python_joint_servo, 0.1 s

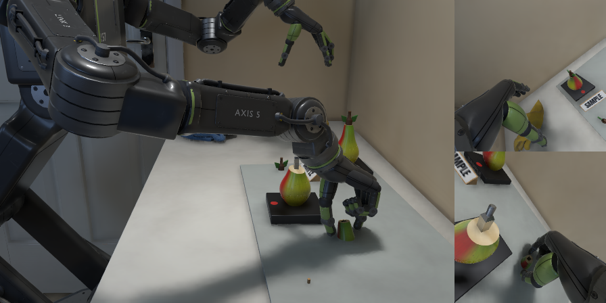R joints 56 52 -73 84 58 -43 12, 567 -285 28, 2 -8 -100, 91 41 -1, 24, tips 15 20 124, 15 73 125, 6 44 75, -10 40 66, -21 39 59. L joints 65 33 -48 104 42 -98 48, 548 155 251, 0 0 -100, -100 0 0, 96, tips 15 12 123, 21 -106 124, 4 -106 125, -13 -107 122, -28 -104 102. Torso joints 389. Base. Camera 391 -930 382, -4 95 -32, 100 4 -1
right.servo_j([0.978, 0.907, -1.275, 1.474, 1.014, -0.744, 0.215])
right.gripper.move(0.024)
right.move_thumb(0.015, 0.020, 0.124)
right.move_index(0.015, 0.073, 0.125)
right.move_middle(0.006, 0.044, 0.075)
right.move_ring(-0.010, 0.040, 0.066)
right.move_little(-0.021, 0.039, 0.059)
left.servo_j([1.130, 0.576, -0.834, 1.822, 0.741, -1.713, 0.840])
left.gripper.move(0.096)
left.move_thumb(0.015, 0.012, 0.123)
left.move_index(0.021, -0.106, 0.124)
left.move_middle(0.004, -0.106, 0.125)
left.move_ring(-0.013, -0.107, 0.122)
left.move_little(-0.028, -0.104, 0.102)
torso.move(0.389)
base.move(0.000, 0.000, 0.000)

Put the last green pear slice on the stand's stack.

right.gripper.move(0.019)
right.move_thumb(0.015, 0.023, 0.124)
right.move_index(0.015, 0.070, 0.125)
right.move_ring(-0.010, 0.040, 0.065)
